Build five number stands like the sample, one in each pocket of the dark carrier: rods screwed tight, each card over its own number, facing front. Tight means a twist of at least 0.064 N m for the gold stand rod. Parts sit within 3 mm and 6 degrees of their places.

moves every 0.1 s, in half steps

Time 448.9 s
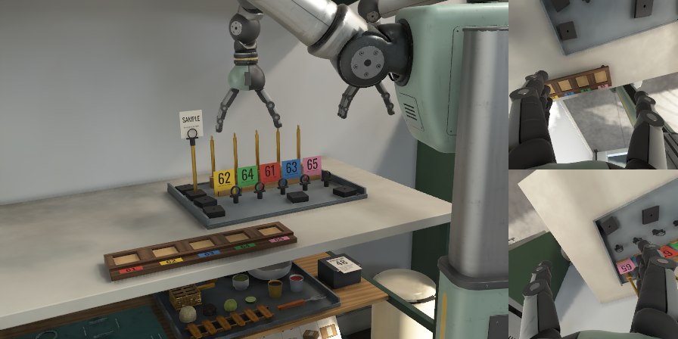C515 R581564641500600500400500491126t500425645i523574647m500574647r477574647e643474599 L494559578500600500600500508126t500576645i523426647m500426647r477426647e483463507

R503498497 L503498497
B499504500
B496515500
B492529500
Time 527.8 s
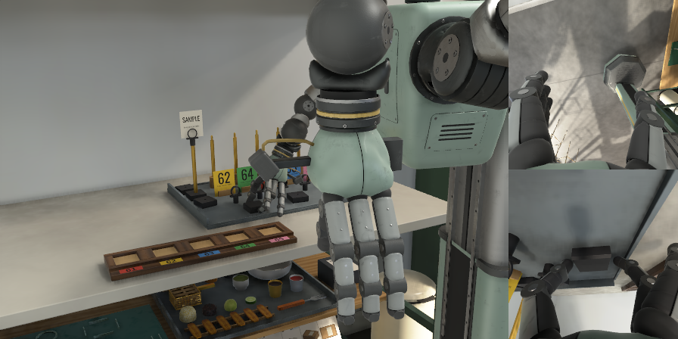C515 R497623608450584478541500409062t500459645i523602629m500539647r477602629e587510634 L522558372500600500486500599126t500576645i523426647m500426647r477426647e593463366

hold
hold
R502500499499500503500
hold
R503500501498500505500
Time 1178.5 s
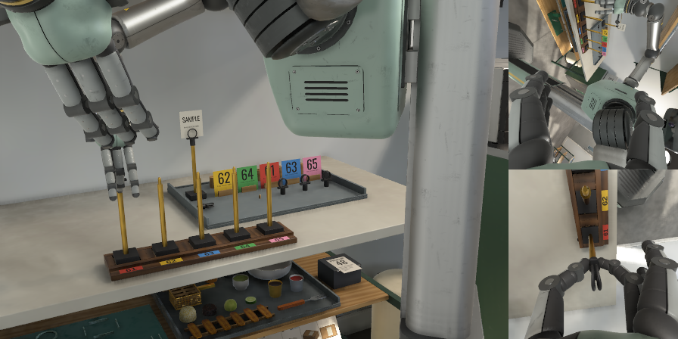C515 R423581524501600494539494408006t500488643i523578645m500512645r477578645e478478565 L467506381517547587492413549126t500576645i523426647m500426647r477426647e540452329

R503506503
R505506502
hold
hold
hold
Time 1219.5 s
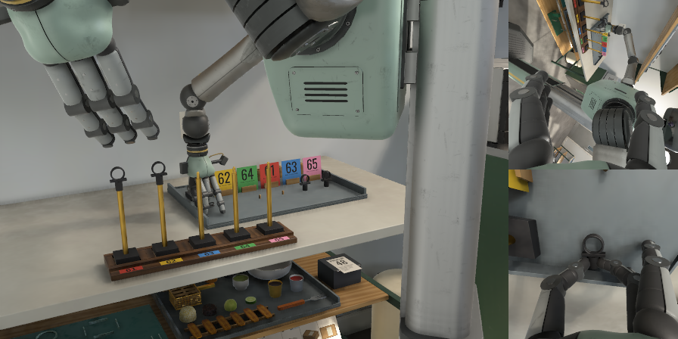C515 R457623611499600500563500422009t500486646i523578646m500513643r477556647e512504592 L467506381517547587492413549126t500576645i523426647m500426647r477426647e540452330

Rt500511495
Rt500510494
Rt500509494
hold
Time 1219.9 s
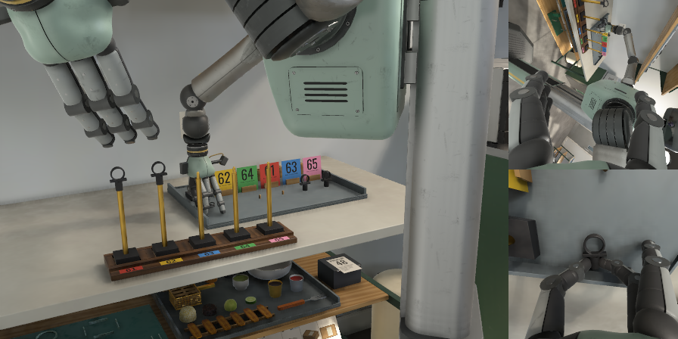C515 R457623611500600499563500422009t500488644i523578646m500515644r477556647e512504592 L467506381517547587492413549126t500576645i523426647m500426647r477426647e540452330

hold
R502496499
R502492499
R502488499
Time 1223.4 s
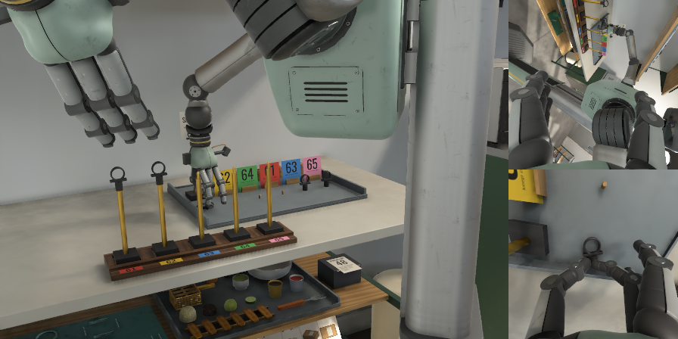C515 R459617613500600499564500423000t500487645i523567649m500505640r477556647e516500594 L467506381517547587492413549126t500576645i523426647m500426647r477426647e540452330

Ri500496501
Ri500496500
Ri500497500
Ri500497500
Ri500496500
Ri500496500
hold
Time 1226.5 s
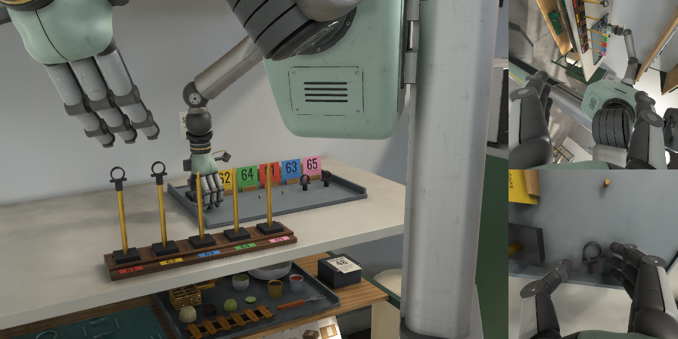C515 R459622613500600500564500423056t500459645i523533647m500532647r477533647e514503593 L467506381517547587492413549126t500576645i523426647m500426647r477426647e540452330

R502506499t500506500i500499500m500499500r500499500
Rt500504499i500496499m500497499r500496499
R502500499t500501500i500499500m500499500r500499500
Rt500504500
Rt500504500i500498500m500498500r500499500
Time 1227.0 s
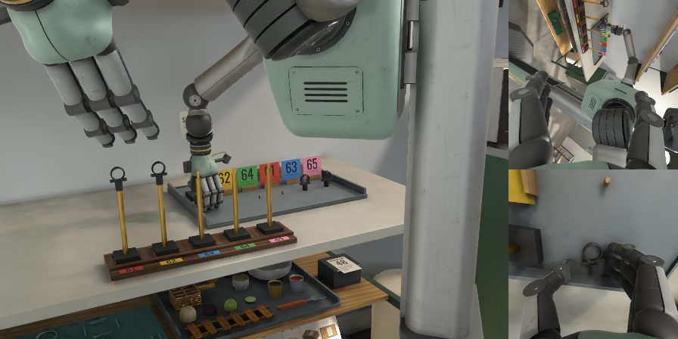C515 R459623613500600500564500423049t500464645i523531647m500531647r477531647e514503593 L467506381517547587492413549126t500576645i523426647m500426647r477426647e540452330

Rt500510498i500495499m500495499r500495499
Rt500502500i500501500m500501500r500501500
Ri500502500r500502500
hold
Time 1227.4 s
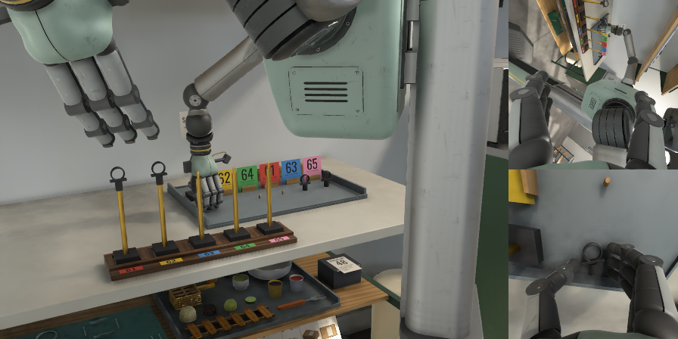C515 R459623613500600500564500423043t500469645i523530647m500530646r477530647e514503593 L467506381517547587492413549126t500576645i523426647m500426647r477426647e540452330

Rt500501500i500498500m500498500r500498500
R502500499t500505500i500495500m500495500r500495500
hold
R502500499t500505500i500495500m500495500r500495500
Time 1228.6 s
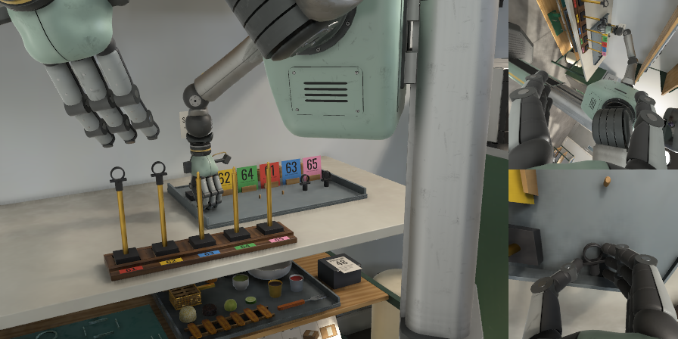C515 R459623613500600500564500423032t500476645i523521646m500525647r477521646e514504593 L467506381517547587492413549126t500576645i523426647m500426647r477426647e540452330

Rt500505499
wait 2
R500498500m500494499
R500496500t500504499m500495499
R502494499i500499500r500501500
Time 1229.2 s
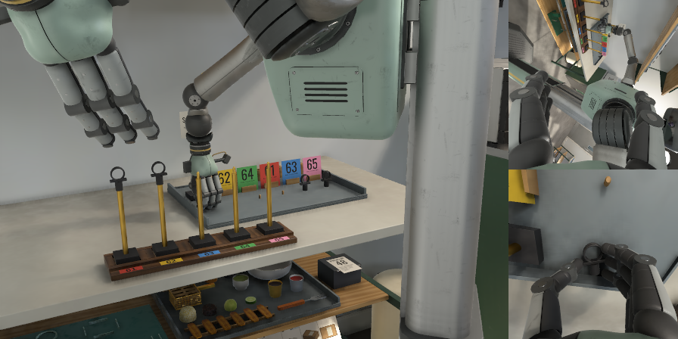C515 R459622613500600500564500423032t500476645i523521646m500526647r477520646e514504593 L467506381517547587492413549126t500576645i523426647m500426647r477426647e540452330

R502492499t500503499
R502492499
R502492499t500501500e497490499
R502492499t500501500i500501500m500498500
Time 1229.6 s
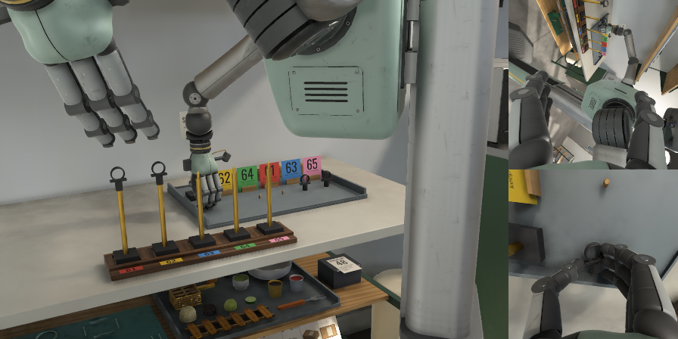C515 R459621613500600500564500423027t500477644i523520646m500522646r477521646e514502593 L467506381517547587492413549126t500576645i523426647m500426647r477426647e540452330

R501492497
R504492498
R502492499
hold
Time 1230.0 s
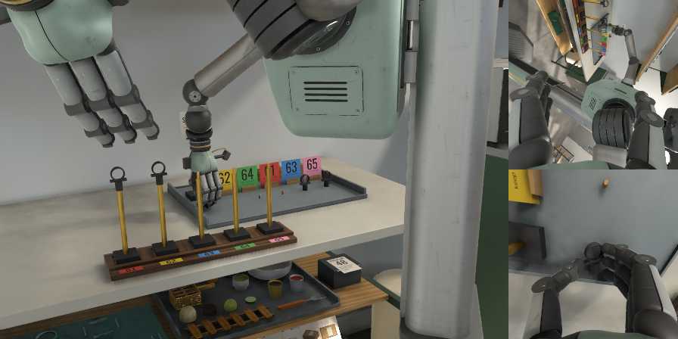C515 R459620613500600500564500423027t500477644i523521646m500522647r477521646e514501593 L467506381517547587492413549126t500576645i523426647m500426647r477426647e540451330

R502498499
Rt500500501
hold
hold
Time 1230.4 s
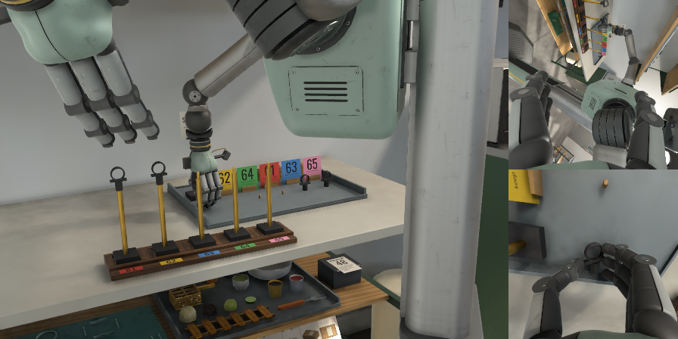C515 R459620613500600500564500423028t500477645i523521646m500522647r477521646e514501593 L467506381517547587492413549126t500576645i523426647m500426647r477426647e540451330

R504500500
R507500501t500500499
R512500501
R514502502
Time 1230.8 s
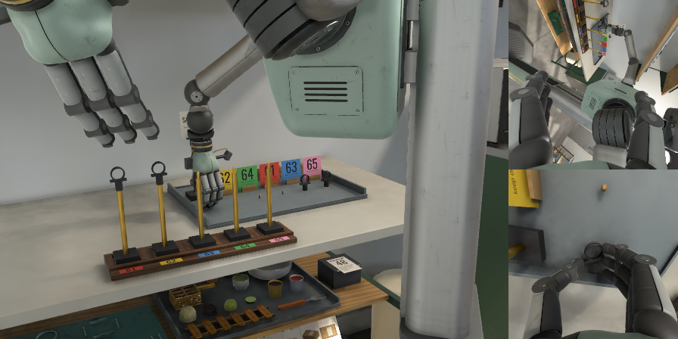C515 R460620613500600500564500423027t500477645i523521646m500522647r477521646e515501594 L467506381517547587492413549126t500576645i523426647m500426647r477426647e540451330

R516502502i500501500m500501500r500501500
R518502501t500499500m500501500
R519502503
R518504505r500501500
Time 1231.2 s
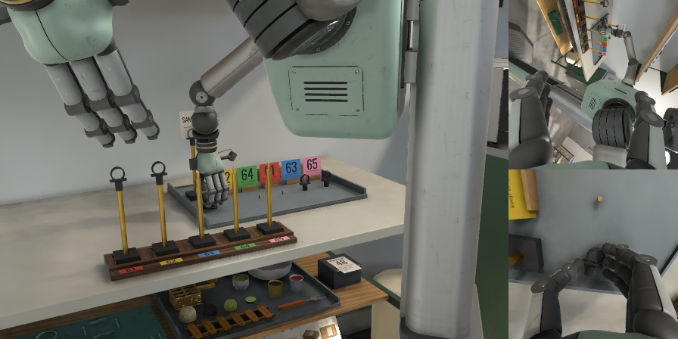C515 R464621614500600500564500423029t500476644i523522646m500522647r477522646e518501595 L467506381517547587492413549126t500576645i523426647m500426647r477426647e540451330

R515504504e517510504
R514502502
R512502501
hold
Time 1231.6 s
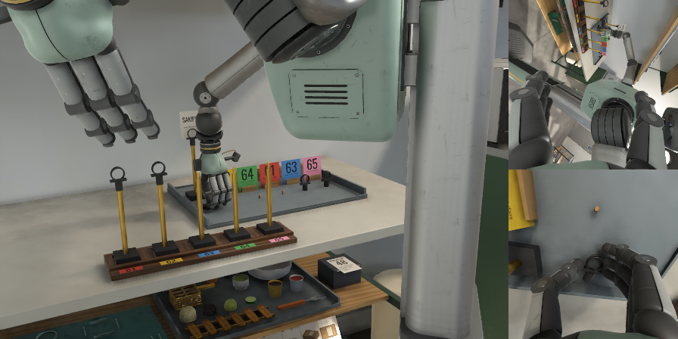C515 R466622615500600500564500423029t500476644i523522646m500523647r477522646e521502595 L467506381517547587492413549126t500576645i523426647m500426647r477426647e540453330

hold
R501500497
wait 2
Rt500497500i500503500m500502500r500503500
Rt500494500i500506500m500506500r500506500
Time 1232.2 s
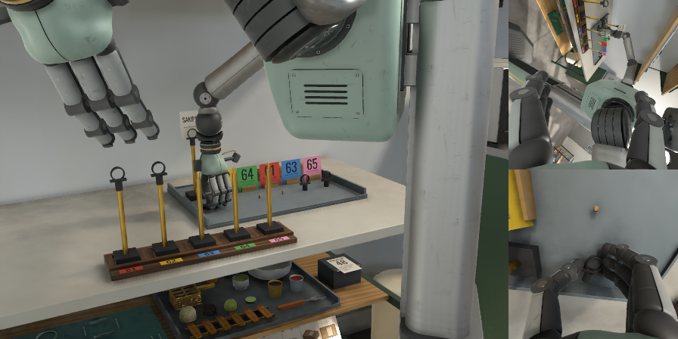C515 R466622615500600500564500423030t500476645i523523646m500523647r477523646e521503595 L467506381517547587492413549126t500576645i523426647m500426647r477426647e540452330

Rt500491500i500509500m500509500r500509500
Rt500489500i500511500m500511500r500511500
Rt500489500i500511500m500510500r500510500
Rm500507500
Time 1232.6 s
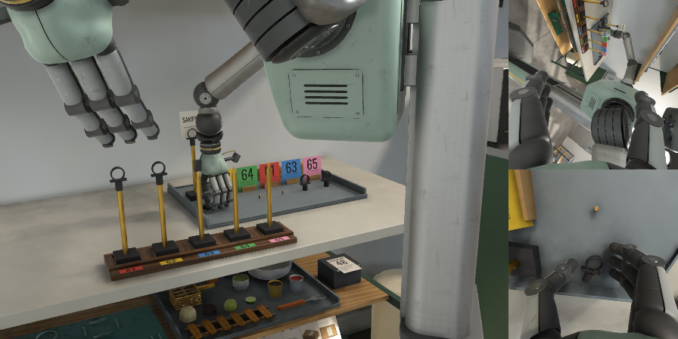C515 R466622615500600500564500423051t500465645i523534646m500534647r477534646e521503595 L467506381517547587492413549126t500576645i523426647m500426647r477426647e540452330

Ri500504500
hold
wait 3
R502496499
R502494499
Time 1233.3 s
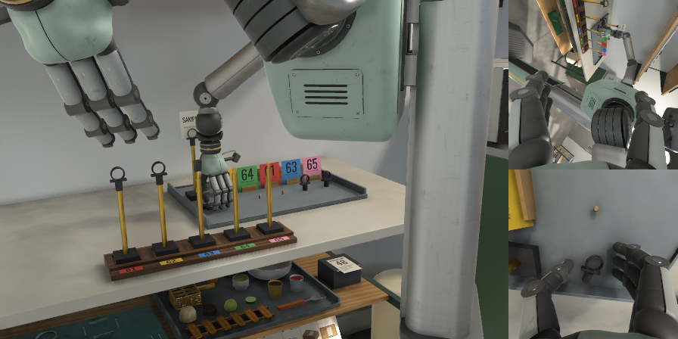C515 R466622615500600500564500423059t500461645i523537646m500537647r477537646e521502595 L467506381517547587492413549126t500576645i523426647m500426647r477426647e540452330

R500488500
R500484500
R502480499
R504478500
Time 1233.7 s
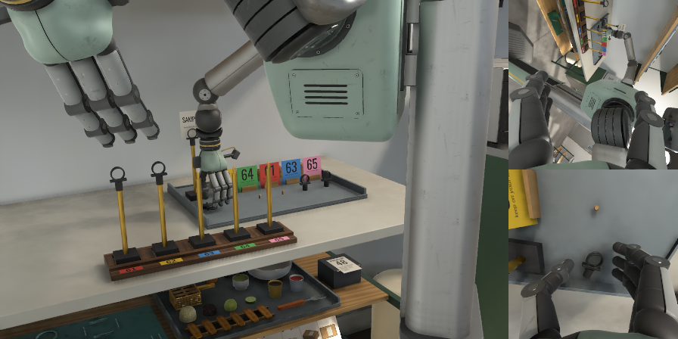C515 R466619615500600500564500423059t500461645i523537646m500537647r477537646e522501596 L467506381517547587492413549126t500576645i523426647m500426647r477426647e540452330

R504480498
R502484499
R502488499
R502492499
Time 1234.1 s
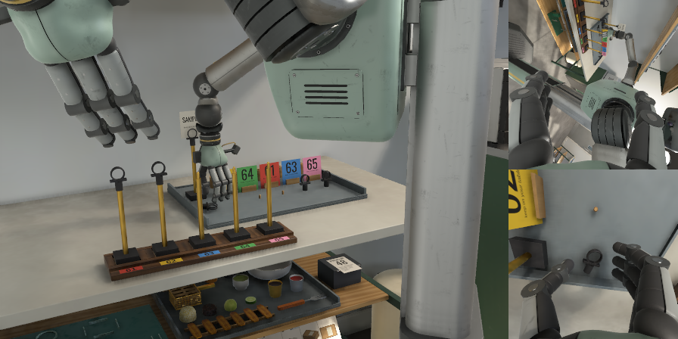C515 R466616615500600500564500423059t500461645i523537646m500537647r477537646e523499597 L467506381517547587492413549126t500576645i523426647m500426647r477426647e540452330

hold
hold
R503498497
R506498493
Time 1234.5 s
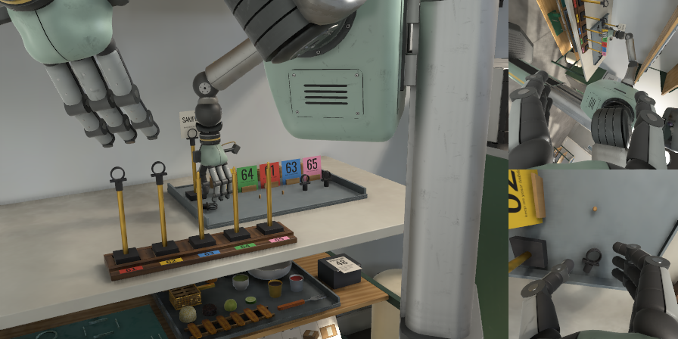C515 R466616614500600500564500423059t500461645i523537646m500537647r477537646e523499597 L467506381517547587492413549126t500576645i523426647m500426647r477426647e540452330

R508500488
R511500484
R514500478
R517500473
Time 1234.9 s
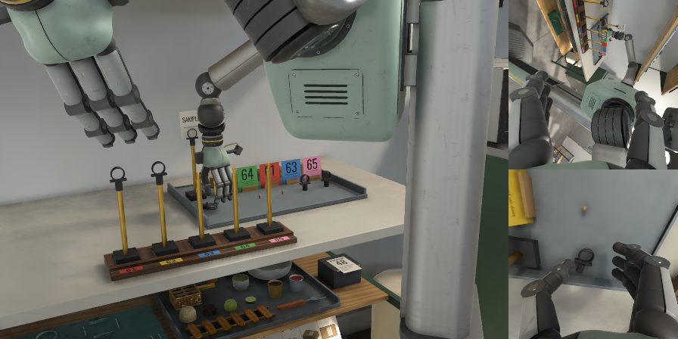C515 R468616610500600500564500423059t500461645i523537646m500537647r477537646e526499597 L467506381517547587492413549126t500576645i523426647m500426647r477426647e540452330

R516502471
R515506474
R511514480
R505522491
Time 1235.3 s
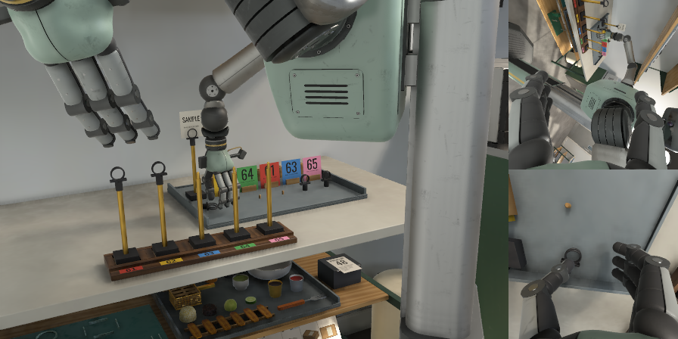C515 R471618606500600500564500423059t500461645i523537646m500537647r477537646e528499598 L467506381517547587492413549126t500576645i523426647m500426647r477426647e540452330

R503524497
R501518497
R502512499
R503506501
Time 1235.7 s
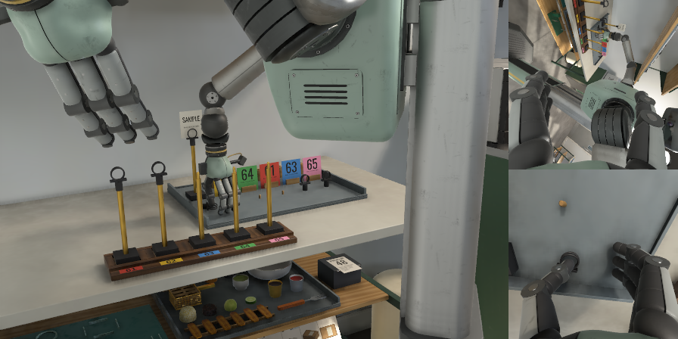C515 R471622606500600500564500423059t500461645i523537646m500537647r477537646e527502597 L467506381517547587492413549126t500576645i523426647m500426647r477426647e540453330

hold
R502500499
hold
hold
hold
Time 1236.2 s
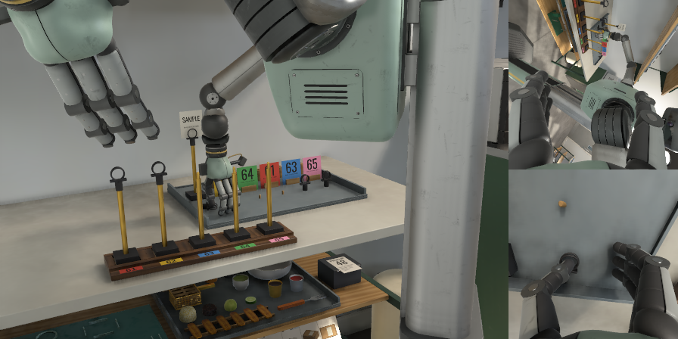C515 R471623606500600500564500423059t500461645i523537646m500537647r477537646e526502597 L467506381517547587492413549126t500576645i523426647m500426647r477426647e540452330

R503500501497500499500
R505500502
R508500503497500497500
R513500505497500497500
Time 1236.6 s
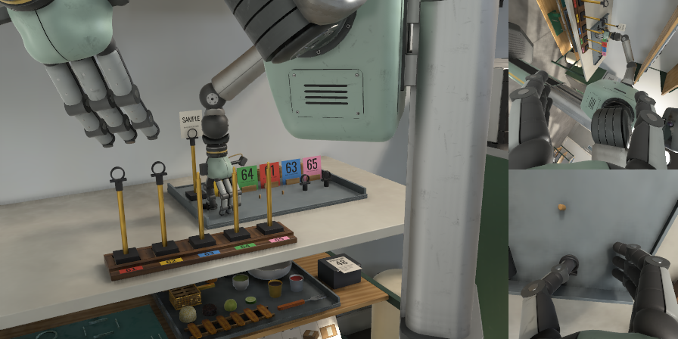C515 R472623606502600498564497423059t500461645i523537646m500537647r477537646e526502597 L467506381517547587492413549126t500576645i523426647m500426647r477426647e540452330

R514500507
R517500508
R519498509
R519498509
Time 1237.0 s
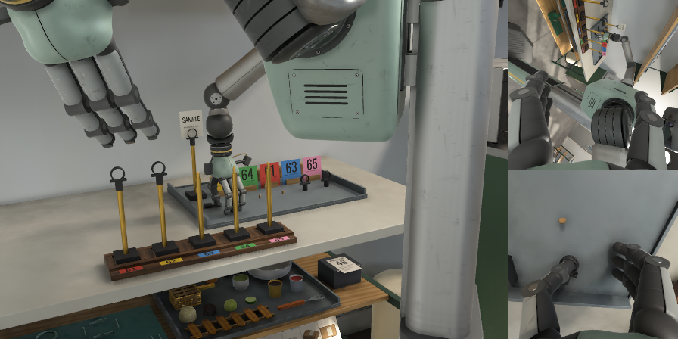C515 R475623608502600497563497423059t500461645i523537646m500537647r477537646e528502597 L467506381517547587492413549126t500576645i523426647m500426647r477426647e540452330

R517500508
R517500508
R519498509
R519500509
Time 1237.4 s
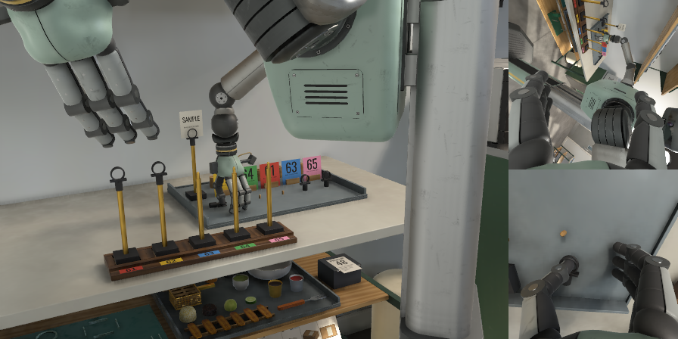C515 R479623610502600498564497423059t500461645i523537646m500537647r477537646e531502598 L467506381517547587492413549126t500576645i523426647m500426647r477426647e540452330

R517500508
R514498507
R511500504
R505500502
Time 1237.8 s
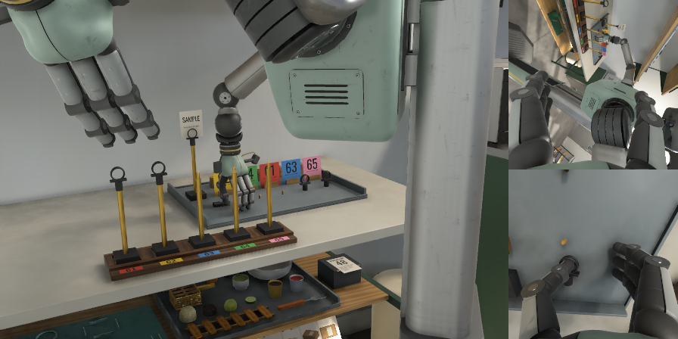C515 R481623611502600498564497423059t500461645i523537646m500537647r477537646e533502599 L467506381517547587492413549126t500576645i523426647m500426647r477426647e540453330

hold
R503498501
R502496499
R499494498
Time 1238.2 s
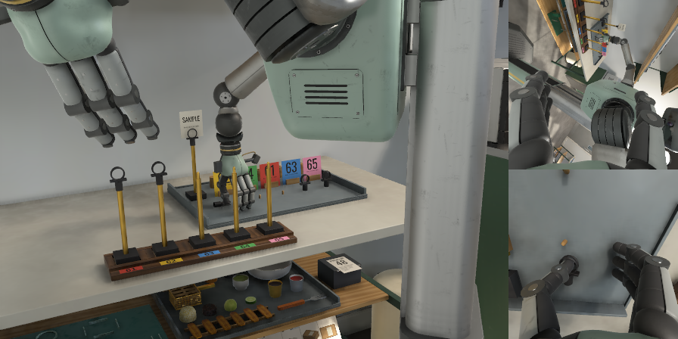C515 R481623611502600497564497423059t500461645i523537646m500537647r477537646e533501599 L467506381517547587492413549126t500576645i523426647m500426647r477426647e540453330

R498488496
R498482496
R497476499
R494474501500504500500
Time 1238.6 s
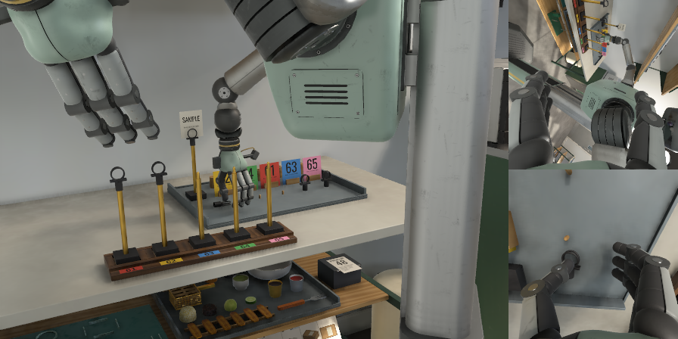C515 R480619611502600498563497423059t500461645i523537646m500537647r477537646e534500599 L467506381517547587492413549126t500576645i523426647m500426647r477426647e540453330

R484480503501508502500
R474488505501512502500
R468492507503516501500
R470492507503516501500e473496494
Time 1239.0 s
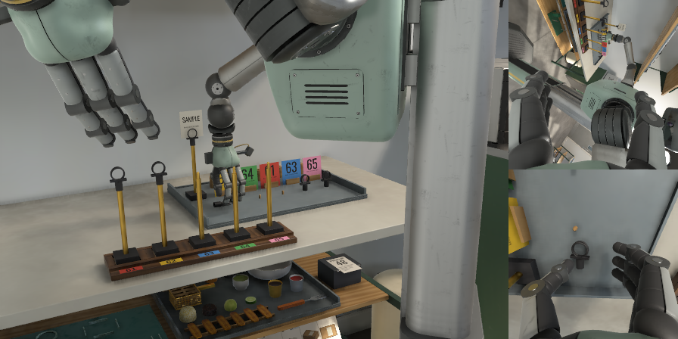C515 R474617613501600499555498417059t500461645i523537646m500537647r477537646e531500598 L467506381517547587492413549126t500576645i523426647m500426647r477426647e540453330

R476492506501512502500
R481494506502508504500
R491498504503506501500
R496498502
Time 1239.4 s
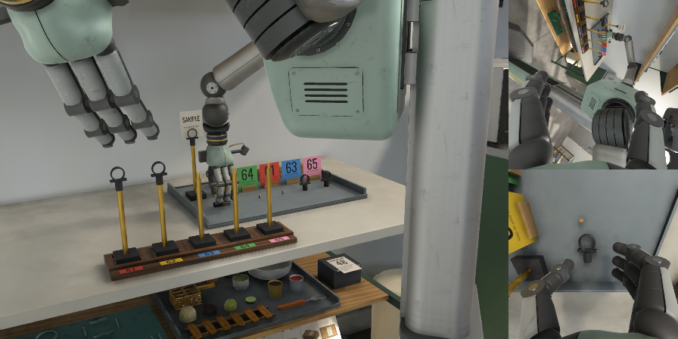C515 R471616614500600500550500414059t500461645i523537646m500537647r477537646e528499598 L467506381517547587492413549126t500576645i523426647m500426647r477426647e540452330

R498498501
hold
hold
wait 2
Rt500498501i500504501m500502500r500504501
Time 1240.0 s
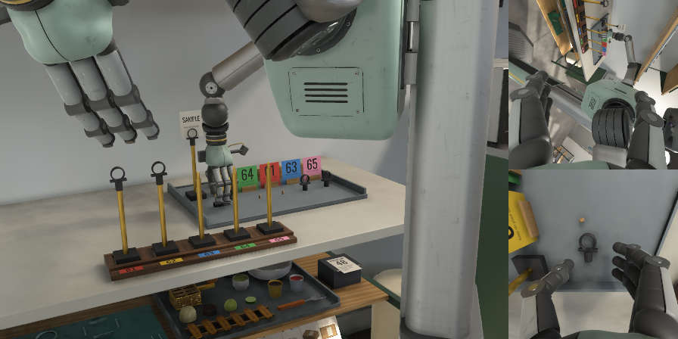C515 R470616614500600500550500414059t500461645i523538646m500537647r477537646e528499598 L467506381517547587492413549126t500576645i523426647m500426647r477426647e540452330

Rt500489503i500517502m500511502r500518502
Rt500479503i500537499m500524502r500538499
Rt500470500i500556485m500531500r500556485
Rt500473498i500541485m500526498r500541485
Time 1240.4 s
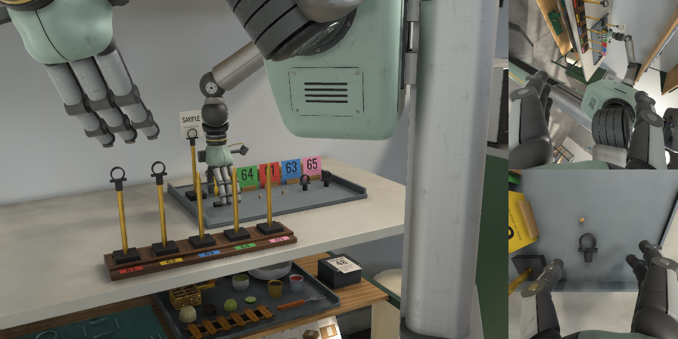C515 R470616614500600500550500414109t500438648i523584642m500564649r477584642e528499598 L467506381517547587492413549126t500576645i523426647m500426647r477426647e540452330

Rt500481497i500527484r500527484
Ri500512491r500513491
Rt500496499i500508494r500506495
Rr500503498
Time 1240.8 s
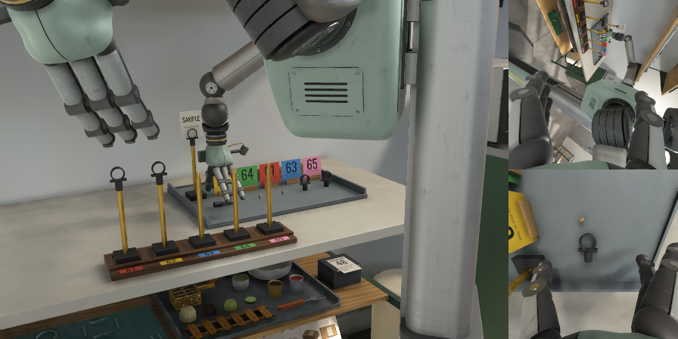C515 R470616614500600500550500414126t500424645i523603629m500574647r477601630e528499598 L467506381517547587492413549126t500576645i523426647m500426647r477426647e540452330

Rt500503500m500496500
R502498499500502500500t500507500m500493500
Rt500510500m500490500
Rt500511499m500490499
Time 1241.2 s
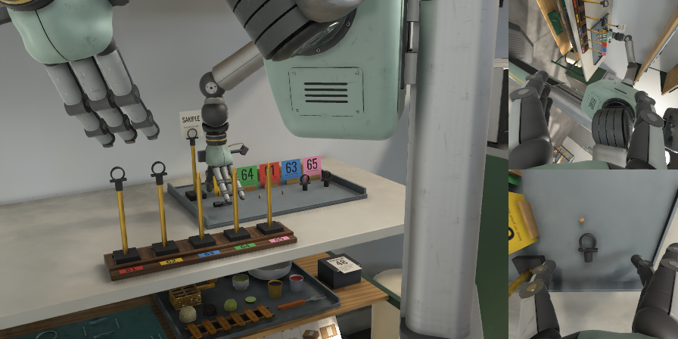C515 R470616614500600500549500413115t500433646i523603629m500565647r477603629e528499598 L467506381517547587492413549126t500576645i523426647m500426647r477426647e540452330

R500498500t500509499m500490499
R498500501501502502500t500508499m500490499
R499500503t500506500m500490500
R501500502500502500500t500506500m500489500
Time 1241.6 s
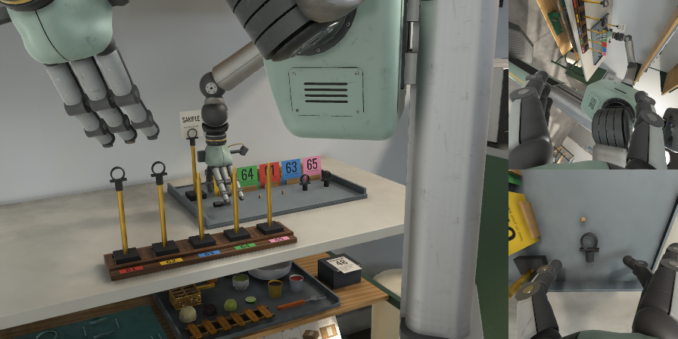C515 R470616615499600500549500413093t500442645i523603629m500552646r477602629e528500598 L467506381517547587492413549126t500576645i523426647m500426647r477426647e540452330

R498500501500502500500t500507500m500489498
R498502501500504500500t500508500m500488494
R499502503t500509500m500489489
R499502503500502500500t500509499m500489486
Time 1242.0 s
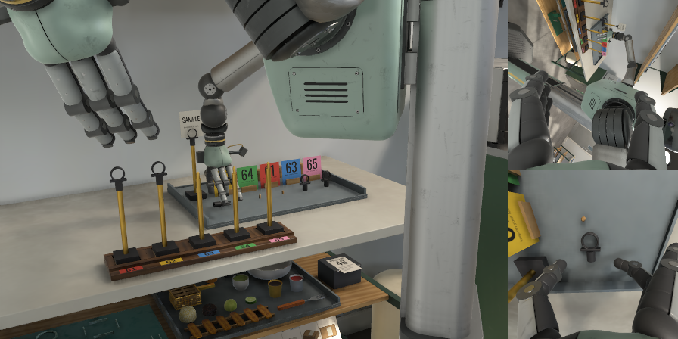C515 R469617615500600500547500412069t500450645i523603629m500536638r477602629e526500597 L467506381517547587492413549126t500576645i523426647m500426647r477426647e540452330

R498502501500502500500t500509496m500490490
R500502500501504502500t500509493m500490495
R500502500t500509490m500490499
R500502500500502500500t500509487m500495499
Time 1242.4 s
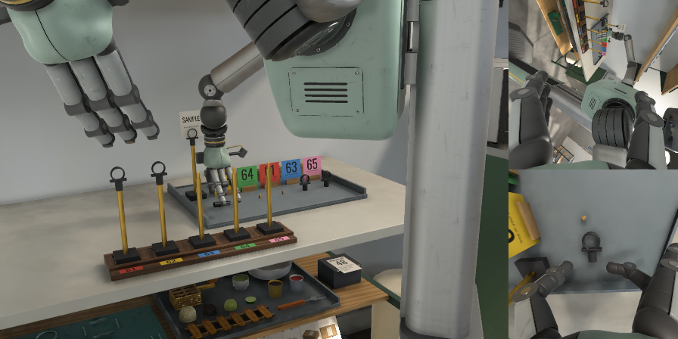C515 R469618615499600500545500411045t500462637i523603629m500524631r477602629e526501597 L467506381517547587492413549126t500576645i523426647m500426647r477426647e540452330

R500502500t500509490m500495500
R500504500500502500500t500509494m500496500
R500504500t500507498
R501502502t500506500
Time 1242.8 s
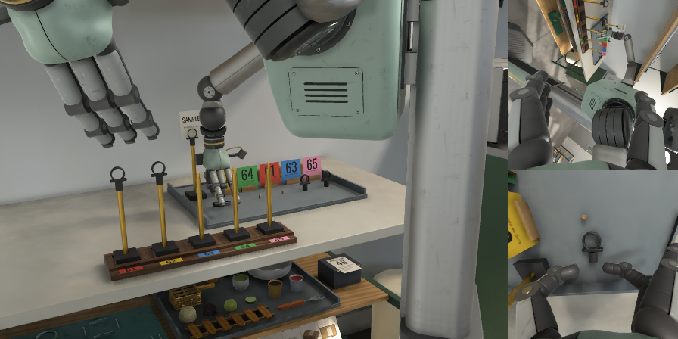C515 R468619616499600500544500410031t500472628i523603629m500520631r477602629e525501597 L467506381517547587492413549126t500576645i523426647m500426647r477426647e540452330

Rt500506501
R502500499t500503500m500498499
Rt500504498i500498502m500493497r500498502
Rt500502500i500500499m500501500r500500499
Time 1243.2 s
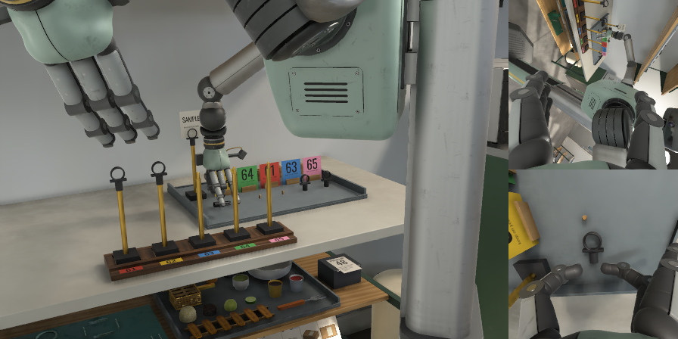C515 R468619616499600500544500410023t500476628i523602630m500517629r477602630e525502597 L467506381517547587492413549126t500576645i523426647m500426647r477426647e540452330

Rt500501500m500499500
Rt500502501m500503502r500502498
Ri500502498m500502501r500502498
R502500499i500502498
R504502498r500504496
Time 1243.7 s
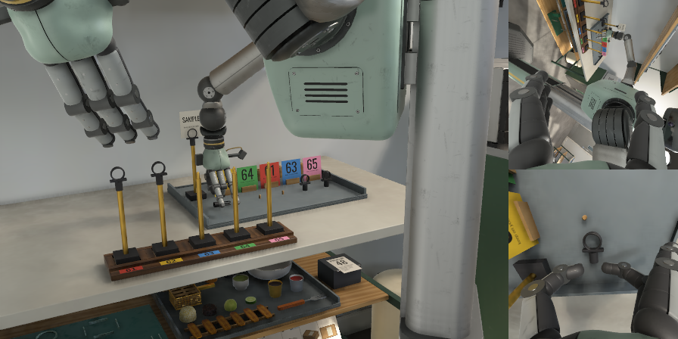C515 R468619616499600500544500410023t500478629i523599633m500519631r477599632e525502597 L467506381517547587492413549126t500576645i523426647m500426647r477426647e540452330

R503506497r500504496
R501508497i500502498
R499510498
R501512497
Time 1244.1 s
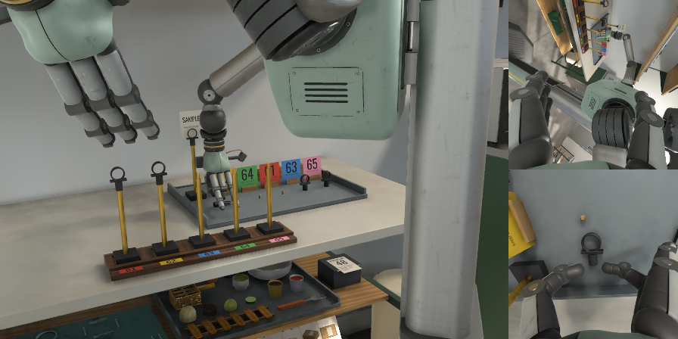C515 R468621615499600500544500410023t500478629i523597634m500520631r477599632e524503596 L467506381517547587492413549126t500576645i523426647m500426647r477426647e540452330

R501514497i500503498
R502514499
R502512499i500504497
R502512499i500505496
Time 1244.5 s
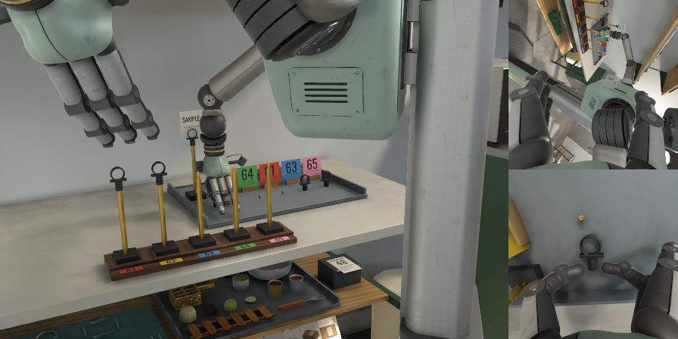C515 R468624615499600500544500410023t500478629i523599632m500520631r477599632e523505596 L467506381517547587492413549126t500576645i523426647m500426647r477426647e540452330

R502510499
R504508498
R504504498
R504502498
